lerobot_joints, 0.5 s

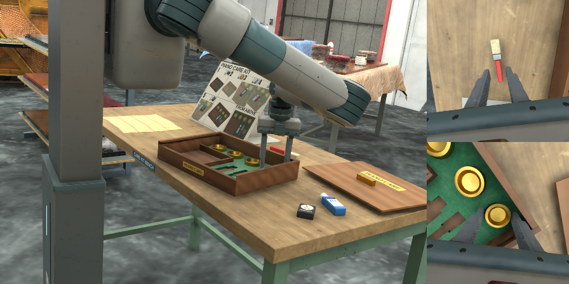R joints 64 16 -91 101 63 -87 25, 507 9 31, 0 0 -100, 88 -48 0, 62. L joints 73 32 -86 82 76 -83 -18, 680 212 88, 0 1 -100, -93 -38 0, 35. Torso joints 844. Base. Camera -323 -1192 526, 43 86 -28, 90 -43 9
{"right_j1.pos": 63.9, "right_j2.pos": 15.7, "right_j3.pos": -90.8, "right_j4.pos": 100.8, "right_j5.pos": 63.4, "right_j6.pos": -87.1, "right_j7.pos": 24.6, "right_grip.pos": 48, "left_j1.pos": 73.1, "left_j2.pos": 32.4, "left_j3.pos": -86.2, "left_j4.pos": 81.5, "left_j5.pos": 76.1, "left_j6.pos": -82.8, "left_j7.pos": -18.4, "left_grip.pos": 27, "t1.pos": 843.6, "forward.pos": 0.0, "left.pos": 0.0, "turn_left.pos": 0.0}

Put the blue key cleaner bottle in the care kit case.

{"right_j1.pos": 67.7, "right_j2.pos": 16.3, "right_j3.pos": -87.7, "right_j4.pos": 105.4, "right_j5.pos": 67.8, "right_j6.pos": -91.8, "right_j7.pos": 27.0, "right_grip.pos": 49, "left_j1.pos": 73.1, "left_j2.pos": 32.4, "left_j3.pos": -86.2, "left_j4.pos": 81.6, "left_j5.pos": 76.1, "left_j6.pos": -82.8, "left_j7.pos": -18.4, "left_grip.pos": 27, "t1.pos": 843.6, "forward.pos": 0.0, "left.pos": 0.0, "turn_left.pos": 0.0}
